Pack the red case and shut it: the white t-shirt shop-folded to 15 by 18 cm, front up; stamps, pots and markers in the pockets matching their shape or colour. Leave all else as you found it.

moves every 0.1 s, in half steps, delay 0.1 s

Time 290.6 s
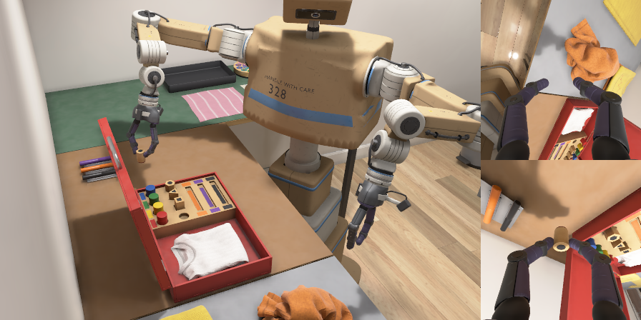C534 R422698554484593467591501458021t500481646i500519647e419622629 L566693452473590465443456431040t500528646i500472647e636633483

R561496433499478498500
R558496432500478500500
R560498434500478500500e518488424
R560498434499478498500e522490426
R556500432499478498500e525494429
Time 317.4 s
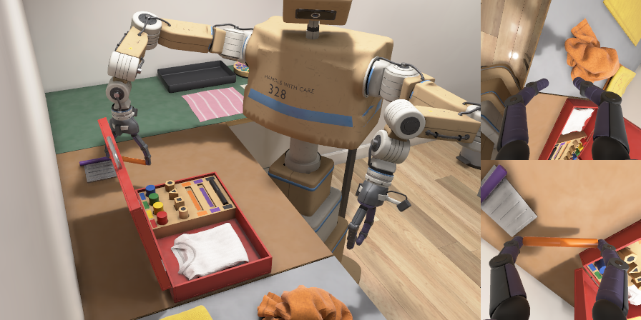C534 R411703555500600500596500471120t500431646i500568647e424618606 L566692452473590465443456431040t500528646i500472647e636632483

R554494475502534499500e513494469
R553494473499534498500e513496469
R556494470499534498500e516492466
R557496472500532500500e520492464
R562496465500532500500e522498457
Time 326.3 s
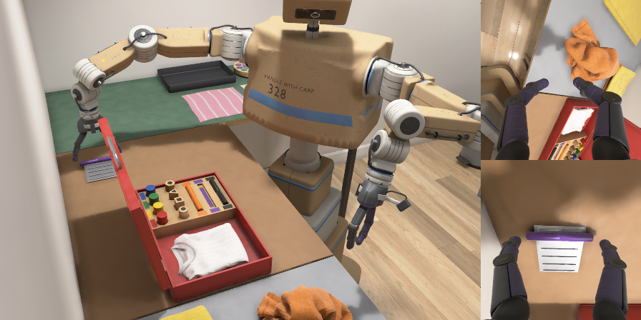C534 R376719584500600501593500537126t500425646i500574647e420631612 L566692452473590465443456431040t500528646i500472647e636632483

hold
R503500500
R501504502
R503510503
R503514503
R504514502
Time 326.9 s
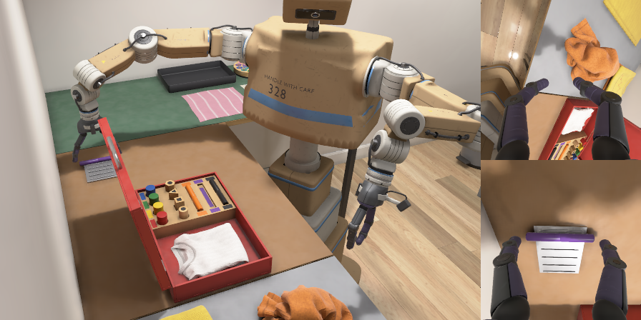C534 R376720584500600501593500537126t500425646i500574647e420631612 L566692452473590465443456431040t500528646i500472647e636632483

R503510500
R503506500e504518489
R501504502
R504502502
hold
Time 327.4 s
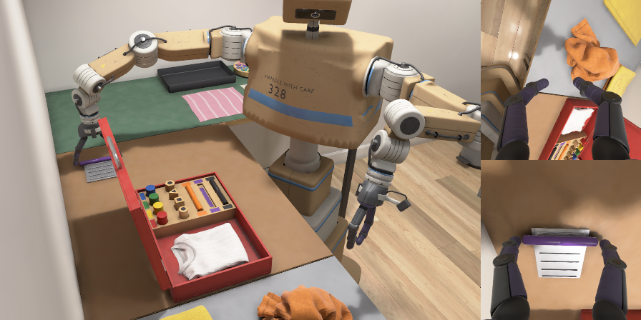C534 R376724584500600501593500536126t500425646i500574647e420635611 L566692452473590465443456431040t500528646i500472647e636632483

hold
hold
Rt500505500i500495500
hold
Rt500505500
Rt500504500i500497500
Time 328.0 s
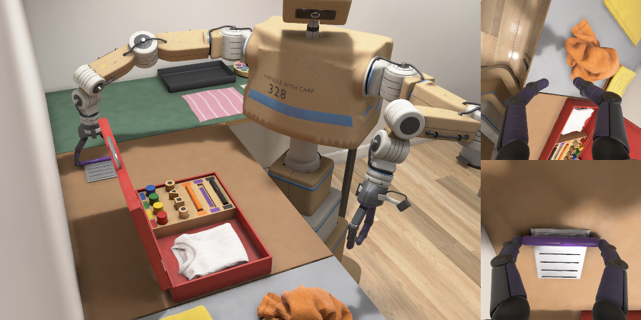C534 R376724584500600501593500537123t500430646i500569647e420635611 L566692452473590465443456431040t500528646i500472647e636632483

Rt500502501i500496501
Rt500502501i500492502
hold
Rt500505501
hold
R503486503
R503470503
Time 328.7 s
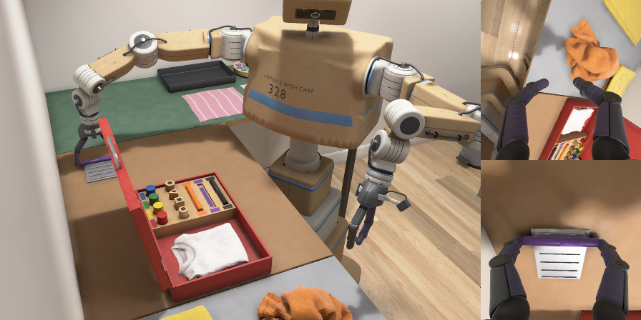C534 R376724584500600501593500537120t500431646i500568647e420635611 L566692452473590465443456431040t500528646i500472647e636632483

R513452497500506500500
R531438488500516500500
R549438478500524500500
R562450468500528500500
R568464463500530500500e502474509
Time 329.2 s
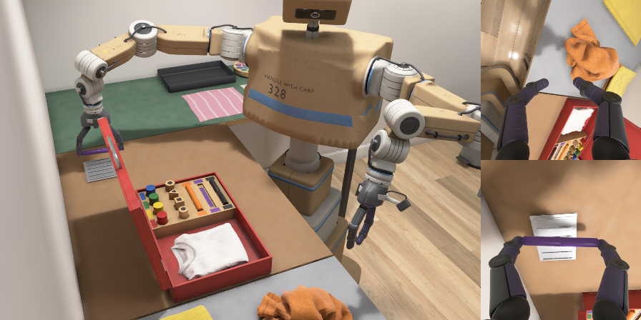C534 R382711581499600500597500525120t500431646i500568647e419628616 L566692452473590465443456431040t500528646i500472647e636632483

R567476462500532497500e505472496
R565480463500534497500e506476488
R562482465500536497500e506480485
R560482467499534498500e506482485
R563486467499534498500e506484482
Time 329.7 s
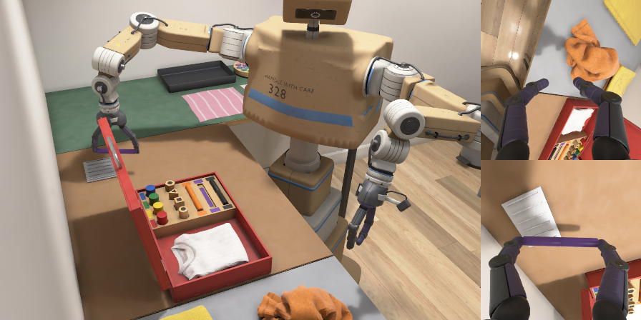C534 R398706571500600500600500496120t500431646i500568647e420621617 L566693452473590465443456431040t500528646i500472647e636632483

R565486466500534500500e507488477
R565486466500534500500e507490474
R566488464499536498500e511484468
R565488463499536498500e512482464
R565492466500534497500e513488462
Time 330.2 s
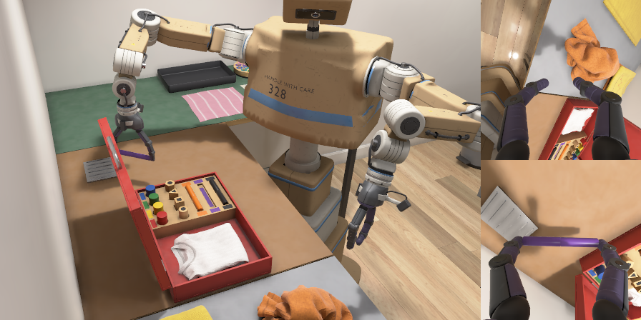C534 R414703561499600500594501465120t500431646i500568647e422617613 L566693452473590465443456431040t500528646i500472647e636632483

R566494464499534498500e516488456
R569496465499534498500e517488458
R574496464499534498500e518494455
R574500461499534498500e520502448
R574502458500532500500
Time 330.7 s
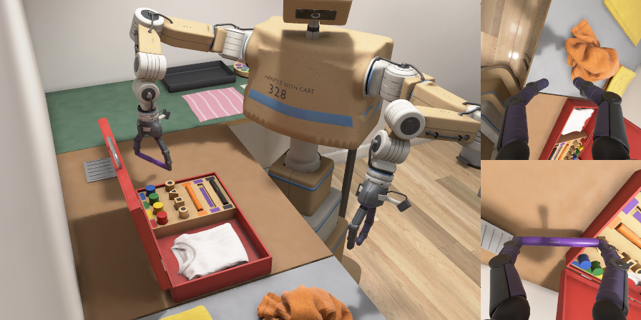C534 R432703551500600500579500439120t500431646i500568647e426614603 L566693452473590465443456431040t500528646i500472647e636632483

R576502457500532500500e529498441
R577500458499530498500e536492440
R577500458499530498500e539496440
R577502458499530498500e542506438
R579504457499532498500e544510439
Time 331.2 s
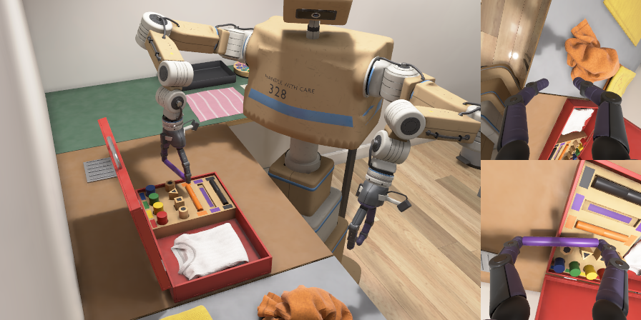C534 R451704539499600500559501419120t500431646i500568647e433613588 L566693452473590465443456431040t500528646i500472647e636632483

R577506456499532498500
R571510461499526498500
R562516468499516498500
R548520477500508500500
R530518483
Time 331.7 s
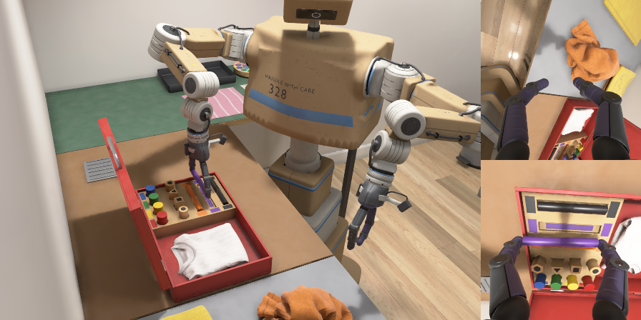C534 R469707529500600500540500409120t500431646i500568647e445616574 L567693452473590465443456431040t500528646i500472647e636632483

R520520489497502500500
R507520497
R501518502
R500514503
R500508503
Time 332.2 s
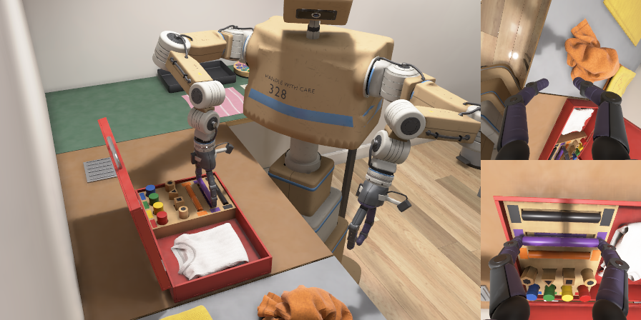C534 R473712526500600500539500408120t500431646i500568647e448621570 L566693452473590465443456431040t500528646i500472647e636632483

hold
hold
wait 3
R497498505
hold
hold
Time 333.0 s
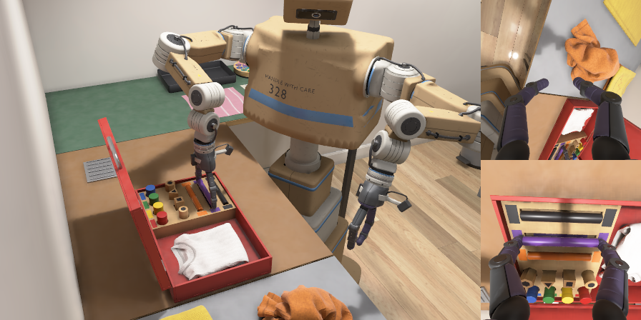C534 R472713527500600500539500408120t500431646i500568647e448622570 L567693452473590465443456431040t500528646i500472647e636632483

hold
R501500504
R503502503
R503502503
hold
hold
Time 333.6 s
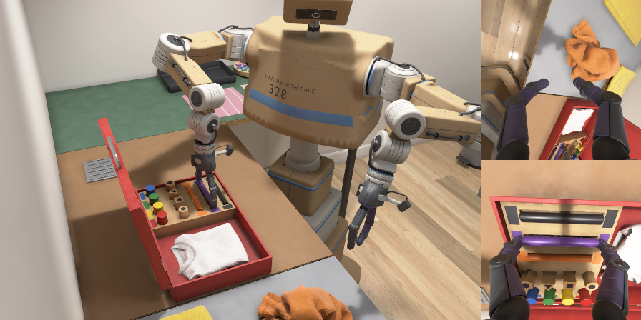C534 R473714527500600500539500408120t500431646i500568647e448622570 L567693452473590465443456431040t500528646i500472647e636632483

hold
R500498503t500502501i500497501
Rt500501500i500500501
Rt500498500i500502500
Rt500496500i500504500
Rt500496500
Rt500497500
Ri500501500
hold
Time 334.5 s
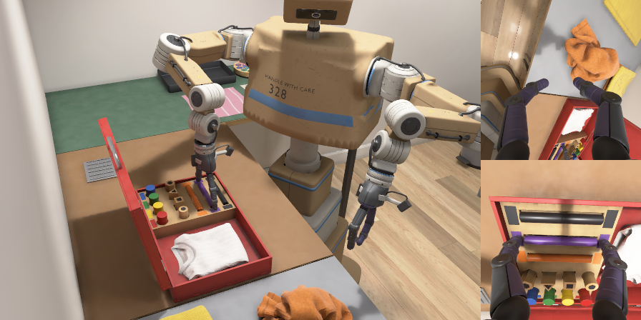C534 R473714527500600500539500408126t500426646i500573647e448622570 L567693452473590465443456431040t500528646i500472647e636632483

hold
hold
hold
hold
hold
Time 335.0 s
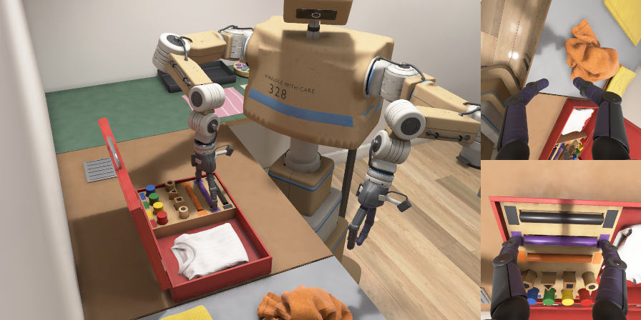C534 R473714527500600500539500408126t500425646i500574647e448622570 L567693452473590465443456431040t500528646i500472647e636632483

R499496506 L500494503
R499488506e497504500 L500486503e497490497
R499472506e497502500 L500472503e497474500
R500456503e497494500 L498456504e497458500
R500446503e499486498 L498444504e496452501
R500438503e502478499 L500434503e494448499
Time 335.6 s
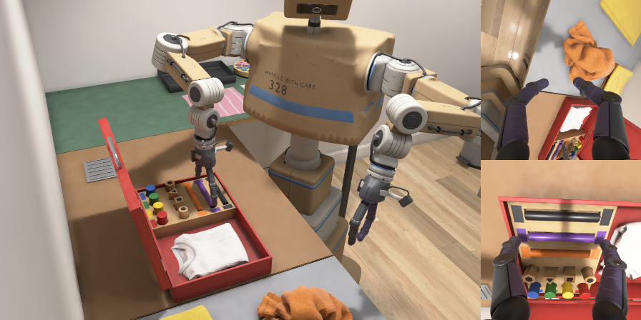C534 R473709527500600500539500408126t500425646i500574647e447622570 L566688452473590465443456431040t500528646i500472647e636627484

R501442504e502474499 L500440503e497450500
R501450504e503470497 L500448503e497454500
R500452503e506464498 L501452504e497456500
R498452504e506458498 L500452503e497456500
R500456503e506458498 L500454503e497456500
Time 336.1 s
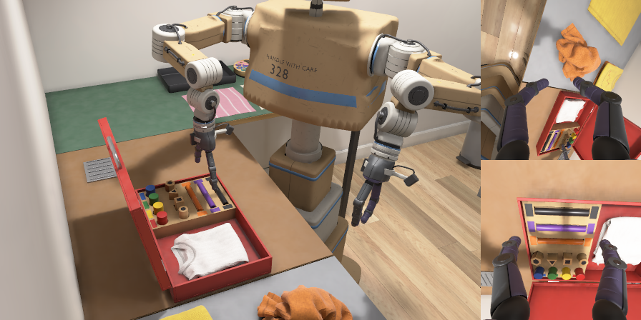C534 R473695527500600500539500408126t500425646i500574647e446614571 L567674452473590465443456431040t500528646i500472647e636615484

R501468504e506466498 L498466504e497464500
hold
hold
hold
hold
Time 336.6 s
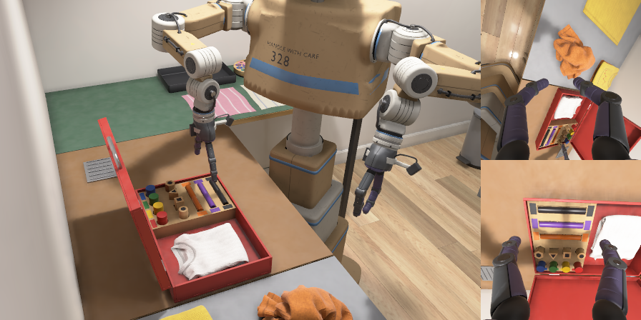C534 R473690527500600500539500408126t500425646i500574647e447608571 L566668452473590465443456431040t500528646i500472647e636608484

R498496504500500500500
hold
R500496503 B495506500
B486516500
B477525500
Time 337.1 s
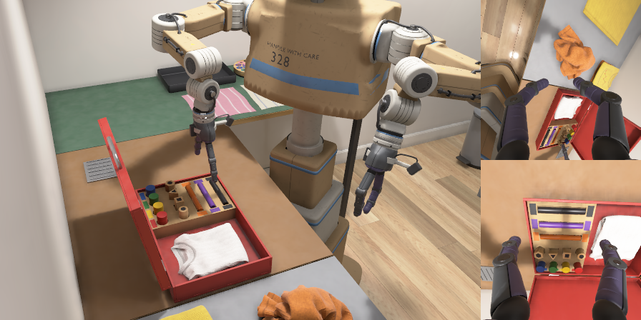C534 R474690527501600500539500408126t500425646i500574647e448607571 L567668452474590465442456431040t500528646i500472647e637608484

B474529500
B474528500
B481521500
B490511500
hold
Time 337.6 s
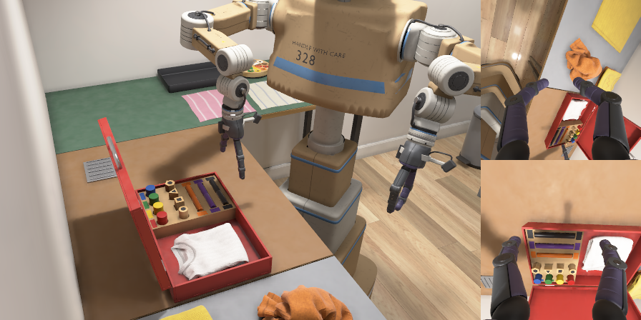C534 R492689530500600500539500408126t500425646i500574647e465607574 L586668455473590465443456431040t500528646i500472647e654608487

hold
hold
hold
L508496504
hold
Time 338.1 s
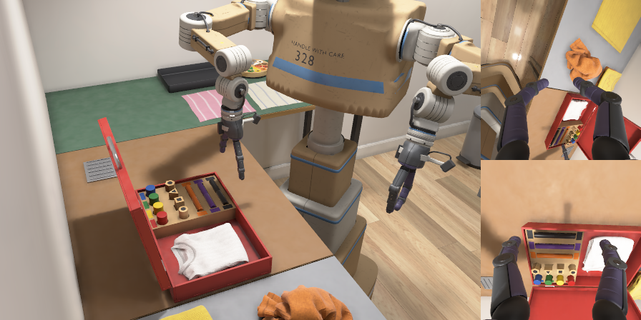C534 R492689530500600500539500408126t500425646i500574647e466607574 L586668455473590465443456431040t500528646i500472647e655608487

hold
hold
hold
hold
R494488499497494503500t500511500i500490500
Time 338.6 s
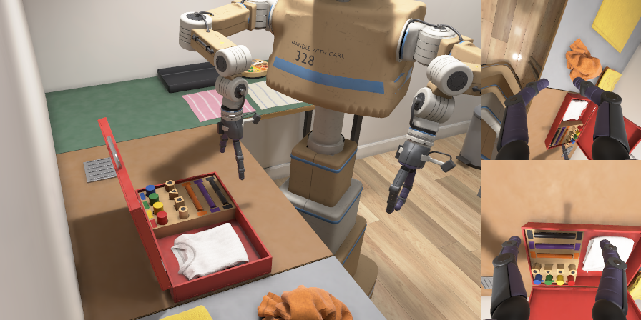C534 R492689530500600500539500408126t500425646i500574647e466607574 L585668455473590465443456431040t500528646i500472647e655608487

R488476494495486507500t500512500i500488500e500474500
R478464489492478509500t500511499i500490499e504450502
R476456486492474512500t500508499i500490499e507440502
R472452484490472513500t500506500i500489500e509436505
R469450484490470513500t500505500i500488500e509434511
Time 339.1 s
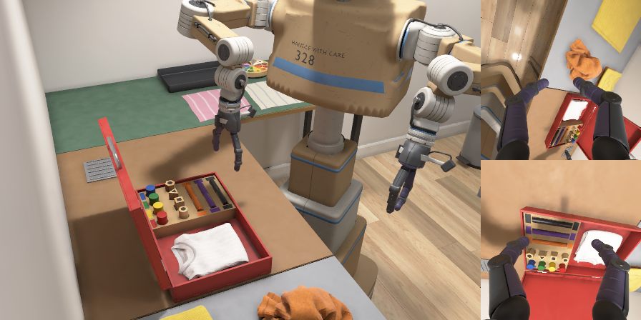C534 R487682527493600494554498416100t500441646i500557647e466599575 L585667455473590465443456431040t500528646i500472647e655607487

R466452484490470513500t500505500i500488500e504446515
R467450481489468512500t500507500i500488500
R467452481489470512500t500508500i500488500
R464452480490470513500t500508500i500488500
R465454482490470513500t500508500i500488500
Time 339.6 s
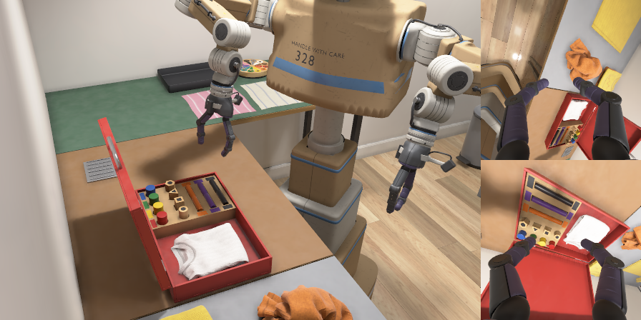C534 R478670521486597482575499434071t500451646i500539647e466586579 L585668455473590465443456431040t500528646i500472647e655608487

R465454482490470513500t500508500i500488500
R465452482490470513500t500508500i500488500
R462448479488470514500t500512500i500489500
R464450478487470513500t500512500i500495500
R467452478489470512500t500512500i500496500
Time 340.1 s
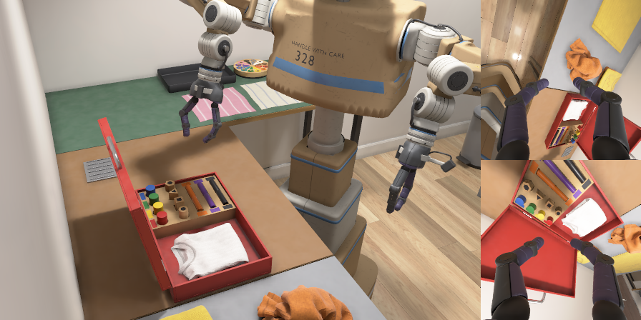C534 R469658514481593469590504456039t500466646i500522647e463579585 L585668455473590465443456431040t500528646i500472647e655608487

R464452478490470513500t500508500i500499500
R464454478490470513500t500502499i500493498
R461454475487470513500t500504500i500499500e492486519
R461458475487470513500t500503500i500496499
R459462474490470513500t500507498i500492497
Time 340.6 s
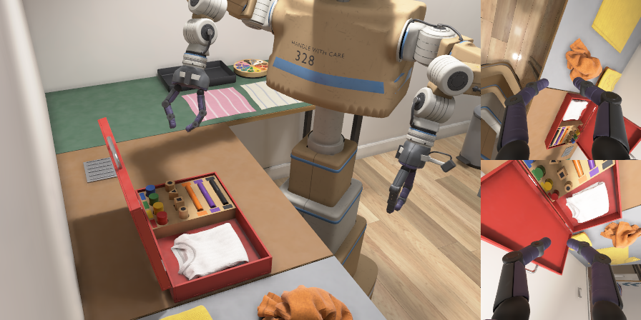C534 R460646507481587455598511482024t500477646i500518646e461575591 L585668455473590465443456431040t500528646i500472647e655608487

R457466473490470513500t500501500i500499500
R453466471487468513500t500500501i500505502
R453468471487470513500i500507502
R449470469487470513500i500504501
R448470465488470514500
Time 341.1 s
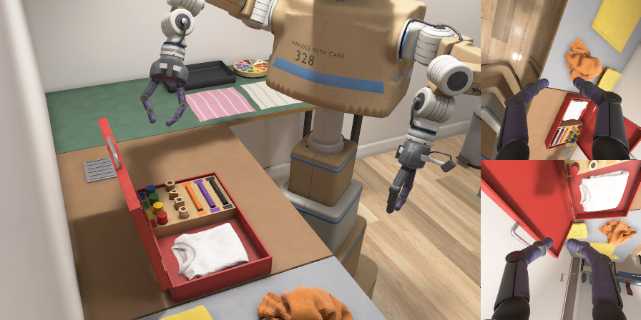C534 R448638498486581443597522507023t500479646i500519647e458575594 L585668455473590465443456431040t500528646i500472647e655608487

R447474463490470513500
R445478460488468514500
R445484460487470513500
R447492463489472512500
R448506465492480509500
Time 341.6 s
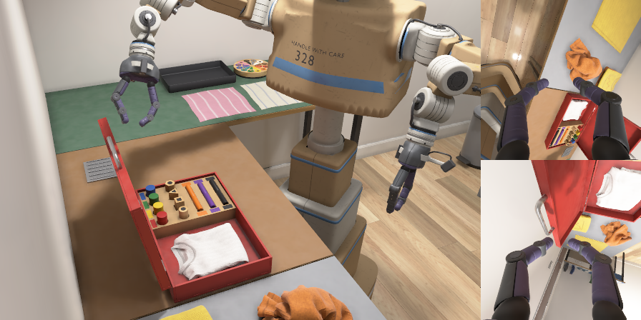C534 R435633487494574433589534531024t500479646i500520647e458580590 L585668455473590465443456431040t500528646i500472647e655608487

R455522470494490505500
R466526476495496504500
R479518486497498503500
R491508495
hold
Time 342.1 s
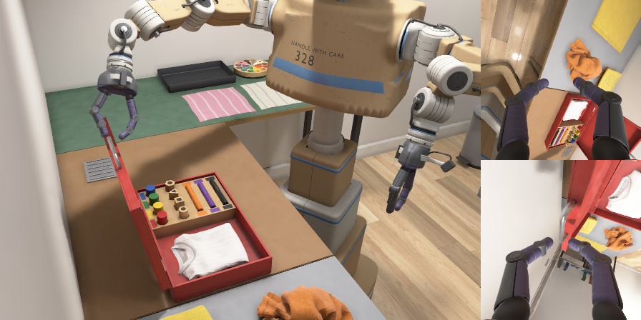C534 R425637480498572431585538537024t500479646i500520647e465593577 L585668455473590465443456431040t500528646i500472647e655608487

hold
R502498509
hold
R501502507
R499508508
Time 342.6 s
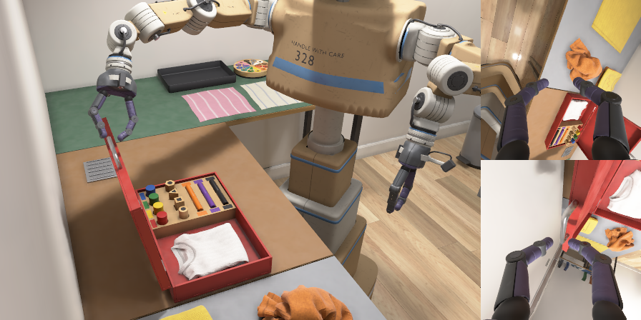C534 R425638480497572430585539537024t500479646i500520647e466595575 L585668455473590465443456431040t500528646i500472647e655608487

R499514508
R498516507
R494518505
R495518504
R499518506
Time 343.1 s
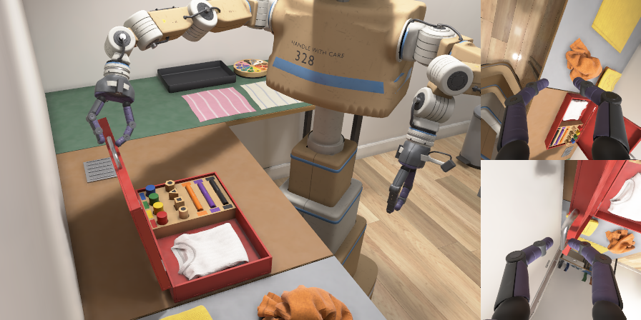C534 R423642479497572431585539537024t500479646i500520647e467599574 L585668455473590465443456431040t500528646i500472647e655608487

R499516508
R499510508
R499506508
hold
R503500507
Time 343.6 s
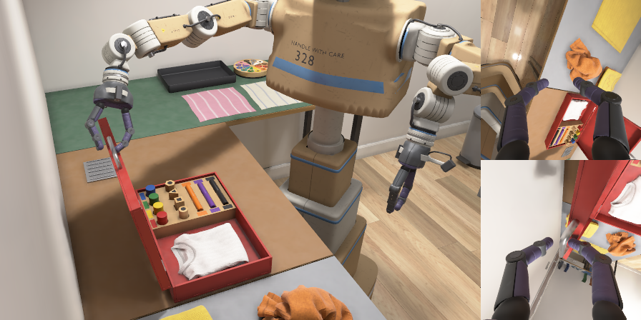C534 R422645479497572430585539536024t500479646i500520647e467604573 L585668455473590465443456431040t500528646i500472647e655608487

hold
hold
Rt500505500i500495500
hold
Rt500505500i500495500
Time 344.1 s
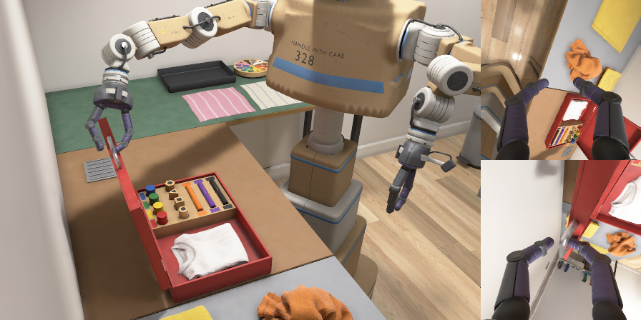C534 R422645479497572430585539536019t500482646i500518647e466605573 L585668455473590465443456431040t500528646i500472647e655608487

Rt500505500i500495500
Rt500505500i500495500
Rt500505500i500494500
Rt500505500i500494500
R505498509t500505500i500494500
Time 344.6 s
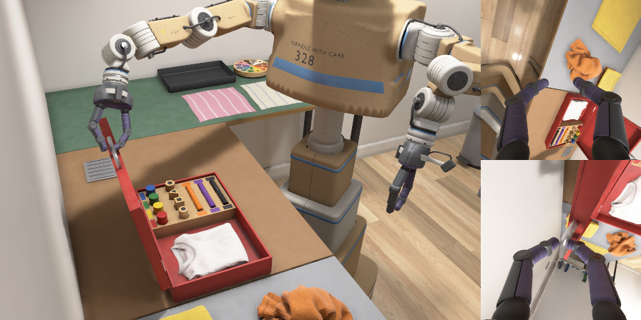C534 R422645479497572430585539536004t500490646i500510647e466605573 L585668455473590465443456431040t500528646i500472647e655608487

Rt500501499i500498499
Rt500503498i500494497
Rt500504498i500492496
Rt500505498
hold
Ri500492497
hold
R503496510497502500500t500507497i500487494e494490502
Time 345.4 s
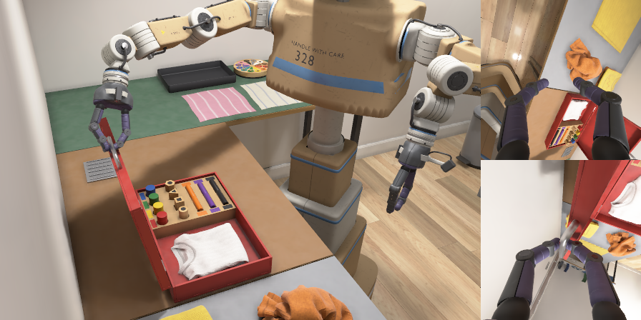C534 R422646479497572430585539536000t500494645i500507646e466605573 L585668455473590465443456431040t500528646i500472647e655608487

R507496512t500511495i500482491e487468513
R522496518498500501500i500482490e475446530
R537492524501498504500t500510495i500482490e464442542
R549488529501498504500t500505498i500488494
R555488530501498504500
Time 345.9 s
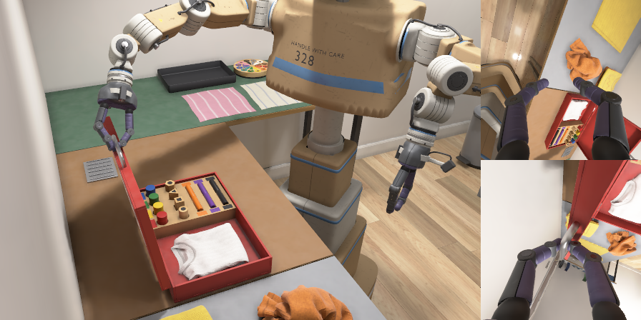C534 R425645480496571429584540535000t500497644i500504646e461595580 L585668455473590465443456431040t500528646i500472647e655607487

R559490532498500504500i500487494
R564494531498500504500t500507497i500485492
R566494534498498504500t500508496i500483491
R566498531498498504500t500508496i500482490
R564500531498498504500t500508496i500481490
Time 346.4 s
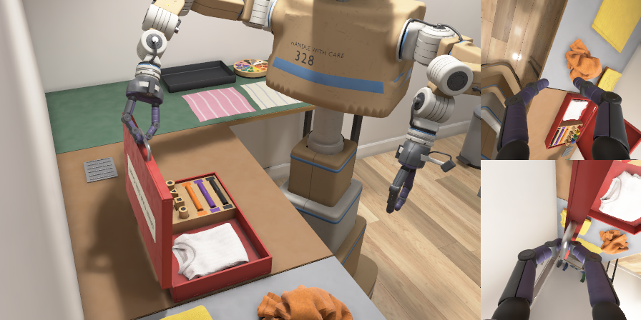C534 R440644487493569428582545535000t500498644i500505646e453586593 L585668455473590465443456431040t500528646i500472647e655607487

R564504531498498504500
R564506531498500504500t500508496
R562510529498500504500t500509496
R559514529498500504500e505494496
R559518529499498506500i500478488
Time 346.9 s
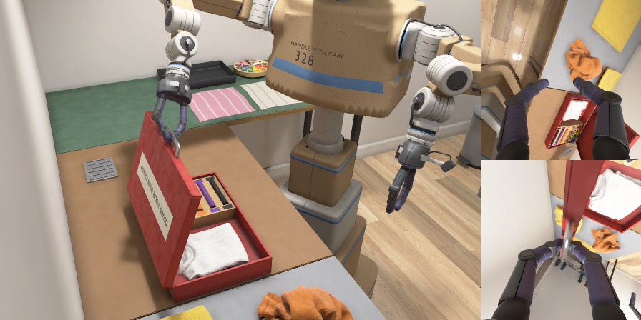C534 R455647494489567427580549534000t500498644i500507648e451584598 L585668455473590465443456431040t500528646i500472647e655607487

R559522529499498506500
R557524529498500504500
R557526529498500504500
R557528529498500504500
R557530529498500504500
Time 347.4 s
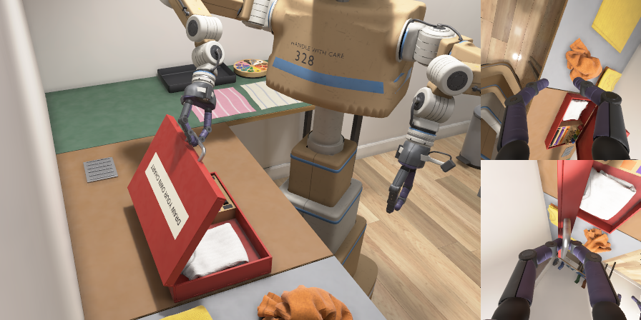C534 R470654500486565426577554533000t500498644i500507648e452584596 L585668455473590465443456431040t500528646i500472647e655607487

R558534528497500505500i500478488
R553538524498500507500t500509495e525516457
R550544524499500506500e528520455
R546546522499500506500e528526455
R544548523498500504500e528532455
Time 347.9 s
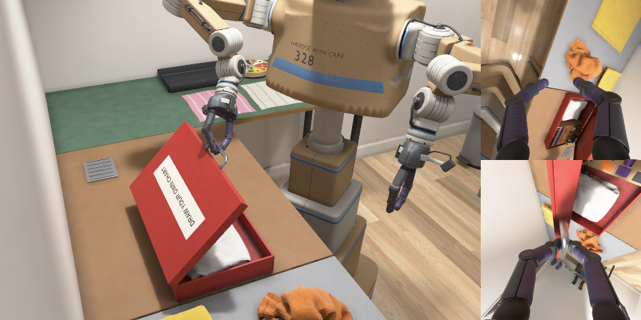C534 R483664505483563424575559532000t500498644i500506648e457588587 L585668455473590465443456431040t500528646i500472647e655607487

R543550522497500505500e532536454
R540552521e532542454
R536552520499500506500e531548459
R533554519498500507500e534552460
R532558518498500507500e535558464
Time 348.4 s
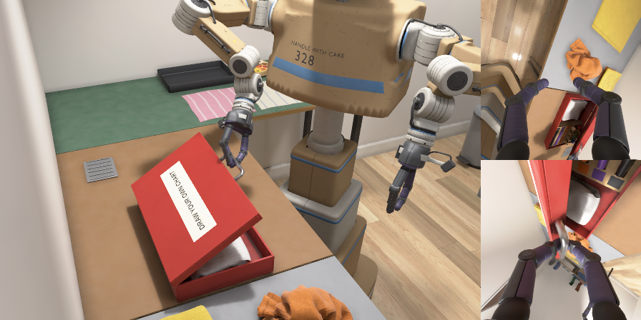C534 R493677510480561423572562531000t500498644i500505647e464597576 L585668455473590465443456431040t500528646i500472647e655607487

R528560516498500507500e535558470
R525560516
R524564517499500506500
R520562515498500507500
R518558513
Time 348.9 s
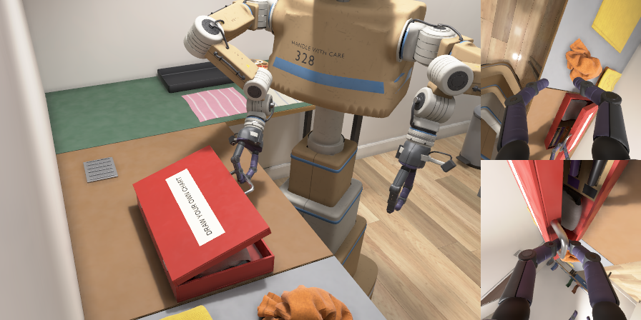C534 R500693513478558422569567530000t500498644i500505647e472612569 L586668455473590465443456431040t500528646i500472647e655607487

R514552512498500504500
R510548510498500504500
R506542508498500504500
R505536506500500503500
R504528505500500503500
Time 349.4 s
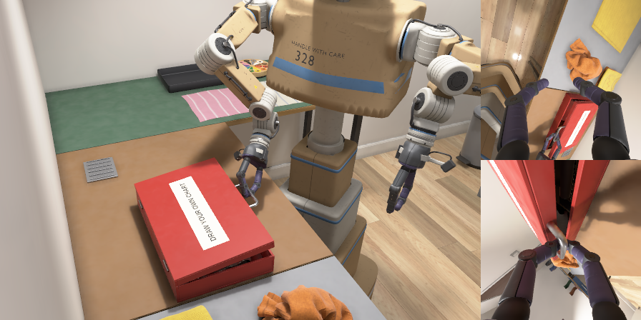C534 R503706514475555420566570528000t500498644i500503646e480621566 L585668455473590465443456431040t500528646i500472647e655607487

R504522505
R502518506501500502500
R501514504501500502500
R501510504
R501508504
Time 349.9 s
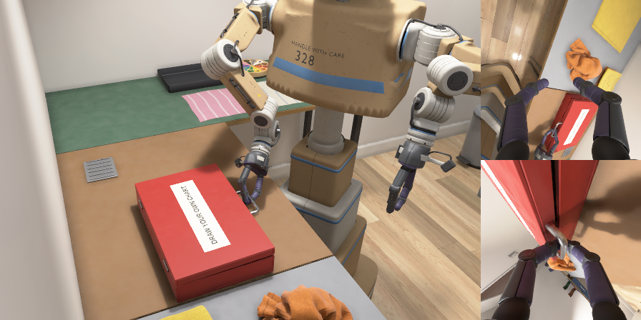C534 R503712514474554420565571527000t500498644i500504647e484625565 L585668455473590465443456431040t500528646i500472647e655607487

hold
R500502503
hold
hold
hold
